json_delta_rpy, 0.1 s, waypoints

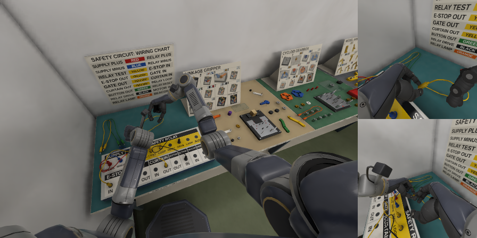R 527 24 197, -55 34 -76, 52 85 0, 24, tips 15 28 124, 24 66 126, 7 67 126, -10 40 66, -21 39 60. L 525 119 121, 48 -24 -84, -41 -91 3, 2, tips 14 -34 125, 17 -56 126, 6 -45 63, -10 -42 56, -22 -42 51. Base. Head -11 52. Camera 108 -14 708, 61 -12 -78, -19 -98 0

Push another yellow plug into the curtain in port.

{"right": {"position": {"x": 0.1, "y": -0.3, "z": -0.2}, "thumb": {"thumb_x": 0.1, "thumb_y": 0.2, "thumb_z": -0.8}, "index": {"index_x": 0.0, "index_y": -0.6, "index_z": -0.6}, "middle": {"middle_x": 0.0, "middle_y": 1.0, "middle_z": -0.5}, "ring": {"ring_x": 0.1, "ring_y": -0.4, "ring_z": -0.3}, "little": {"little_x": -0.2, "little_y": 0.6, "little_z": -0.5}}, "left": {"position": {"x": -13.8, "y": -36.2, "z": 6.4}, "rotation": {"roll": -1.8, "pitch": -6.4, "yaw": -4.1}, "grip": 0.00, "thumb": {"thumb_x": 2.4, "thumb_y": -11.3, "thumb_z": -3.6}, "index": {"index_x": 1.1, "index_y": 8.8, "index_z": -2.9}, "middle": {"middle_x": 0.0, "middle_y": 0.0, "middle_z": -0.1}, "ring": {"ring_x": -0.1, "ring_y": -0.1, "ring_z": -0.1}, "little": {"little_x": 0.4, "little_y": 0.1, "little_z": 0.0}}, "base": {"forward": -0.2, "left": 0.1, "turn_left": 0.0}, "head": {"pan": 0.1, "tilt": 0.0}}
